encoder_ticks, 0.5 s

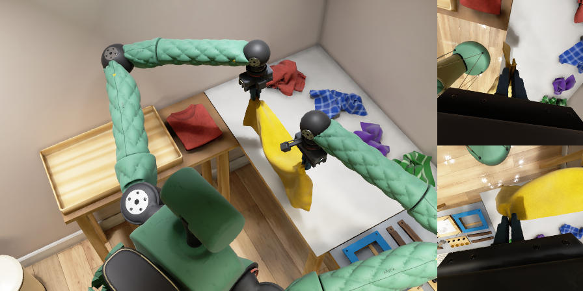R joints 103 37 -74 127 113 -102 -65, 517 -49 351, 0 0 -100, 35 94 0, 6. L joints 114 57 -92 118 -70 99 -48, 638 263 350, 0 -1 -100, 94 -35 0, 8. Torso joints 585. Base. Camera -242 -414 1620, 41 41 -82, 67 -74 -4
3220,2467,1206,3499,3330,890,1309,6,3348,2701,999,3388,1252,3179,1497,8,585,0,0,2048

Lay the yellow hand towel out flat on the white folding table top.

3218,2485,1211,3512,3336,887,1305,5,3348,2701,999,3388,1252,3179,1497,8,585,0,0,2048
